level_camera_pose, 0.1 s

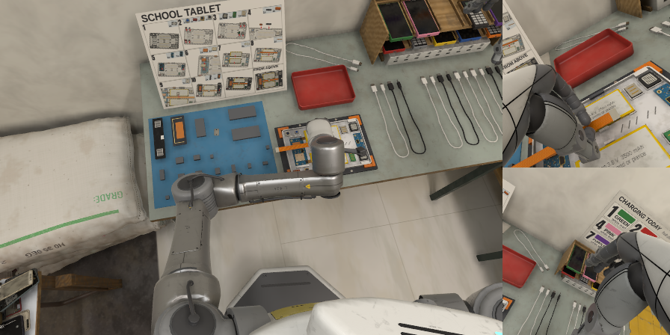R 430 490 461, 0 100 0, -6 0 100, 104, tips 9 -10 133, 25 112 135, 7 113 135, -11 113 131. L 205 910 433, 16 98 8, 15 6 -99, 0, tips 18 -40 122, 19 -60 124, 7 -47 74, -11 -44 65. Base. Camera 956, -1 93 36, 100 1 0
R608623365500600500494500600104t500500500i500500500m500500500r500500500 L551728358516598508515506401000t500500500i500500500m500500500r500500500 B500500500

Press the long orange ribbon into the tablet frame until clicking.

L563729360515599508515506401000t500497499i500502499m500500501
